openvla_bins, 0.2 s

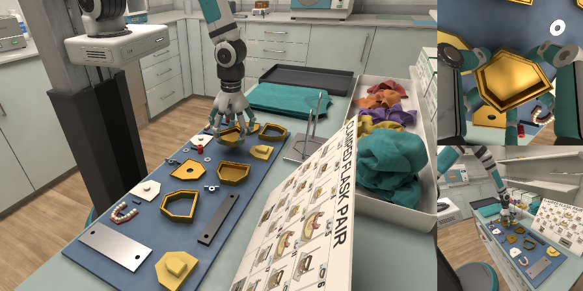R 41 -39 837, 3 84 54, -49 -46 74, 85, tips 0 -51 146, 48 -17 146, 28 42 146, -27 42 146, -47 -16 146. Base. Camera 496, -4 -84 -54

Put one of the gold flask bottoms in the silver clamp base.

130 128 128 128 133 132 114 128 128 128 128 128 128 129 128 128 127 127 128 127 129 128 128 128 128
